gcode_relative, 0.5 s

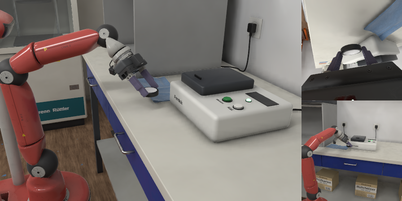R 432 -203 971, 48 -52 -70, 74 68 0, 61. Camera 134 -1031 1315, 31 86 -40, 94 -34 0

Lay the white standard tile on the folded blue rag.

G91 G1 X44.9 Y108.6 Z-9.2 A0.2 B0.1 C12.8 S50.6
